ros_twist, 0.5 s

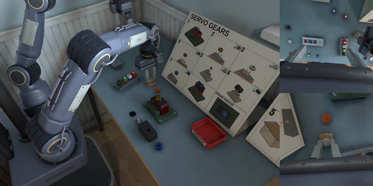R 523 -127 30, 0 0 -100, -100 1 0, 22. L 512 48 208, 0 0 -100, 0 -100 0, 110. Base. Camera 128 -775 662, 33 64 -69, 85 -53 -8

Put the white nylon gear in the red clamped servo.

right_twist: {linear: {x: -0.001, y: 0.000, z: 0.015}, angular: {x: 0.00, y: 0.00, z: 0.00}}
right_gripper: {position: 0.017}
left_twist: {linear: {x: 0.000, y: 0.000, z: 0.000}, angular: {x: 0.00, y: 0.00, z: 0.00}}
left_gripper: {position: 0.110}
cmd_vel: {linear: {x: 0.000, y: 0.000}, angular: {z: 0.000}}
